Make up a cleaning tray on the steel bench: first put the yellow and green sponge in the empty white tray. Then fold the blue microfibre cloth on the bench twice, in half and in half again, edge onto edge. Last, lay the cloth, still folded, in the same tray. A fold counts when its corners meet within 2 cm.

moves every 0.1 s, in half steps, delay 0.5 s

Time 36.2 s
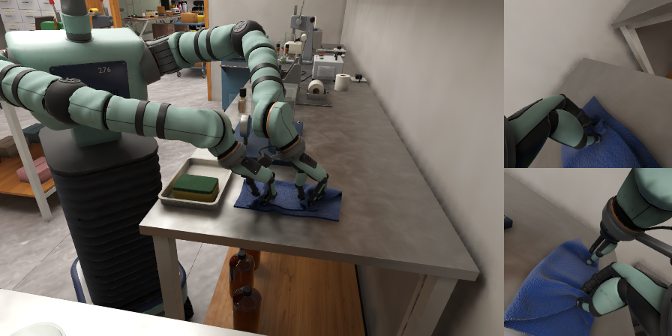C529 R506602399510598518593497464002t513532604i518547605m503547605e406551407 L532602396498600504402498522002t512473605i517458605m503458605e495526467

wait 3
R495498503497500499500 L497498502
R493500504491500496500 L498502501498498501500
R490498503490500494500 L498502501498498504500
R492498502491500496500 L497502499498500504500
R494500501492500498500 L498502501499500503500
R494500501497500499500 L497500502
hold
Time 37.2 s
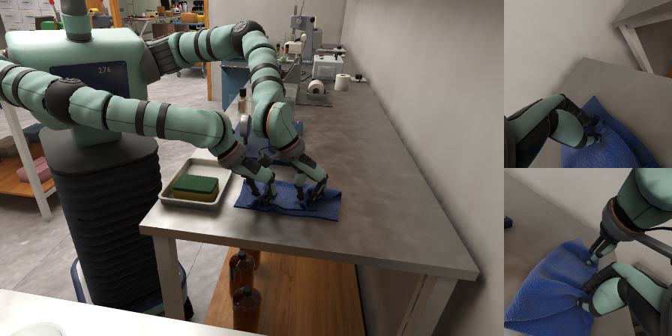C529 R506602399511598516593496464002t513532604i518547605m503547605e405550405 L532602396498600504402497522002t512473605i517458605m503458605e495526467

hold
hold
R494498501t500502499i500500499m500502500 L500500500t501491497i501501499m500497500
R492498502t500487501i500513501m500514501 L503500501t501507499i502485501m500483501
